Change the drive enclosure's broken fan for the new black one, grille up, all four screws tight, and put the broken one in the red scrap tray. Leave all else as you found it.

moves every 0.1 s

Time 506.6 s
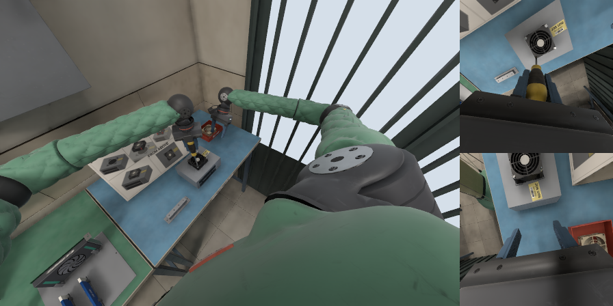C550 R484656412474590465419499558066e612600378 L459634366501600502599499516029e360587288 E462550

L501502498500538500500
L501502497500538500500
L501501497500538500500
L501502497500538500500
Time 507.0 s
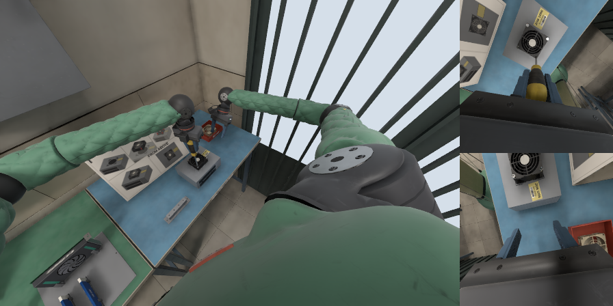C550 R484656412474590465419499558066e612600378 L460634366501600502592500461029e359583289 E462550

L501502498499539500500
L501502497500537500500
L501501497500538500500
L501502497500538500500
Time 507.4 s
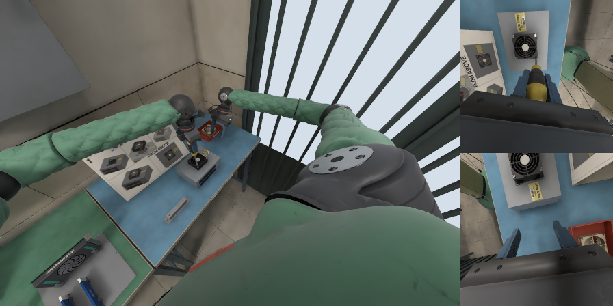C550 R484655412474590465419499558066e612600378 L461634365502600501558500418029e359579289 E462550

L500502496500538500500
L500502496500538500500
L500501496500537500500
L499502497500537500500
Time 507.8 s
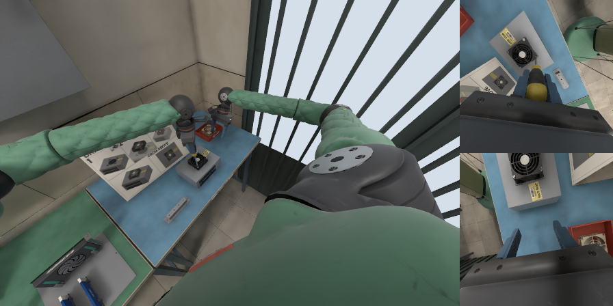C551 R484655412474590465419499558066e612600378 L461634365502600500507500400029e358576289 E462550

L499502498499538500500
L500502496500539501500
L500502497500538501500
L499502497500538500500
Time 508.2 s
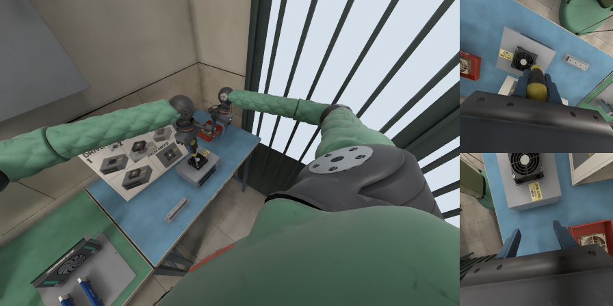C550 R484655412474590465419499558066e612600378 L460634364501600499453500412029e358573290 E462550

L498501497500538500500
L498502497500538500500
L500502497500539501500
L500502498500538501500
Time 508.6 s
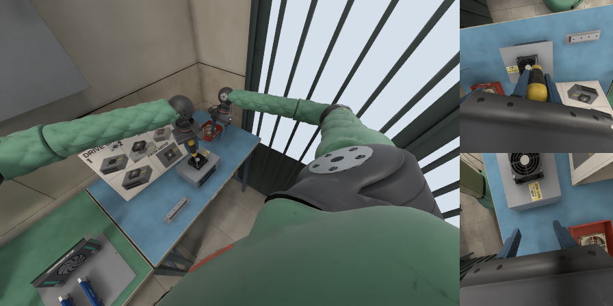C550 R484655412474590465419499558066e612600378 L460634364500600499413500451029e358571290 E462550

L498502498500538500500
L498502498500537500500
L498502499500538500500
L500502499500538501500
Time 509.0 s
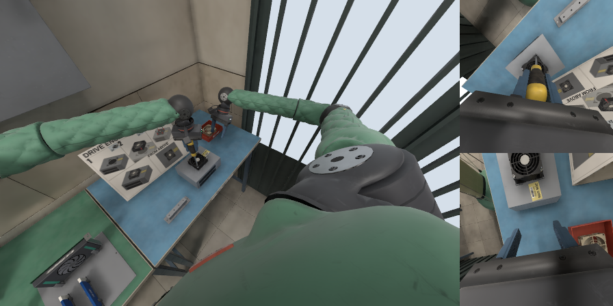C550 R484655412474590465419499558066e612600378 L459634364500600498400500504029e357568290 E462550

L499502498501533500500
L499502498501528500500
L499502499500517500500
L499502499500508500500
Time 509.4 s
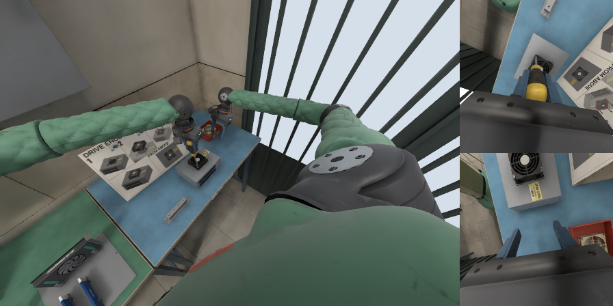C550 R484655412474590465419499558066e612600379 L459634364499600499407500537029e357567290 E462550

hold
hold
L500497498
L500495498
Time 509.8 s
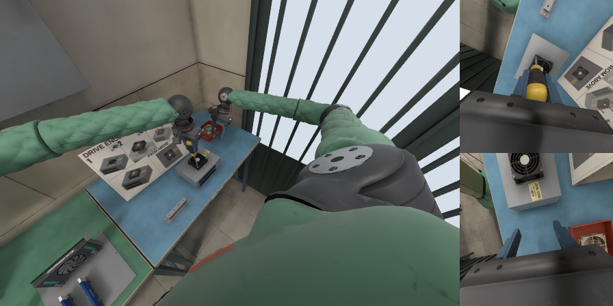C551 R484656412474590465419499558066e612600378 L459633364500600499407500538029e357567290 E462550

L500494498
L500494498500498500500
L500495498500489500500
L500497498500477500500
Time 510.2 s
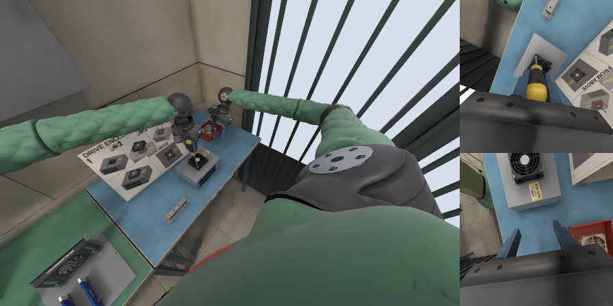C551 R484655412474590465419499558066e612600378 L459632364500600499404500527029e357566290 E462550

L501499498500463500500
L501499498500453500500
L501499498500449500500e504510503
L502499498500447501500
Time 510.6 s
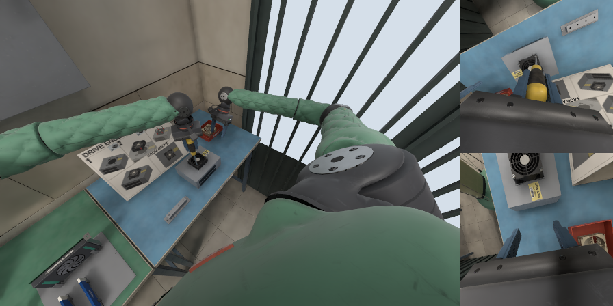C551 R484654412474590465419499558066e613599378 L459631364501600499408500460029e357568290 E462550

L503498499500447501500
L502498499500447500500
L501499499500447500500
L500499499500447500500
